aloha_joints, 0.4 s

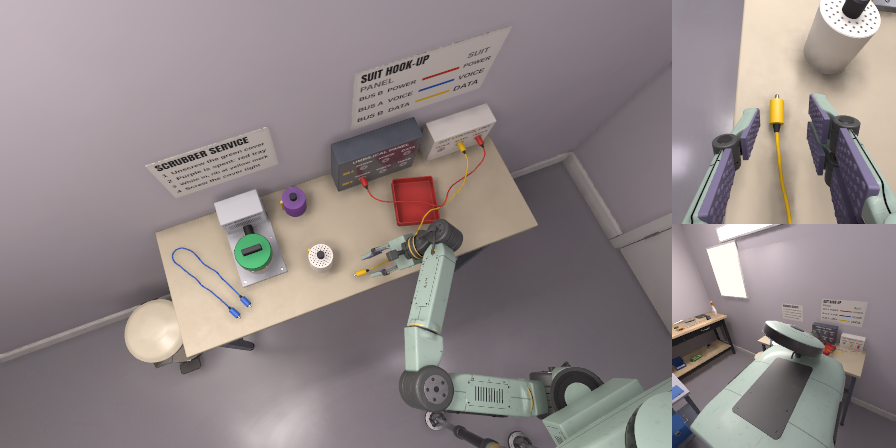R joints -66 108 88 110 111 106 -126, 727 235 72, 18 66 -73, 98 -12 14, 43. Torso joints 587. Base. Camera 537 455 1268, 28 -14 -95, -44 -90 0
[-1.146, 1.885, 1.537, 1.913, 1.937, 1.844, -2.195, 0.36, 0.587, 0.000, 0.000, 0.000]

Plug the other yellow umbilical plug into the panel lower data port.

[-1.151, 1.876, 1.548, 1.915, 1.948, 1.834, -2.196, 0.26, 0.587, 0.000, 0.000, 0.000]
